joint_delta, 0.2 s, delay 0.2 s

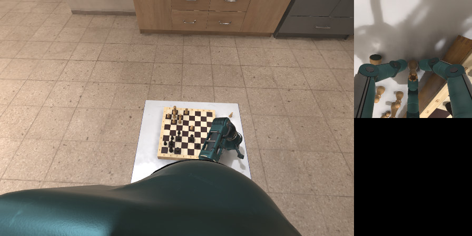R joints 6 16 72 -39 -79 -101, 478 -112 426, 0 0 -100, -16 99 0, 24, tips 0 -20 152, 18 10 152, -18 10 152. Torso joints 385. Camera 94 23 1264, 48 17 -86, 34 -94 0

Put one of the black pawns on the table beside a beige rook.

R501491580509455443502t500500500i501500500m499500500
